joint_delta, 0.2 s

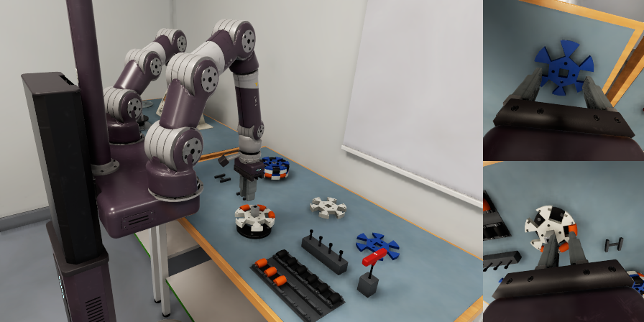R joints -19 23 28 114 0 14 19, 353 -89 116, 0 0 -100, 0 100 0, 23. L joints 29 48 9 128 1 -5 -31, 306 326 47, 0 0 -100, 1 100 0, 80. Torso joints 774. Base. Camera -246 -859 669, 54 73 -41, 81 -58 4

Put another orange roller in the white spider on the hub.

R590437507567495491415507 L499500500500501500499500 B500500500
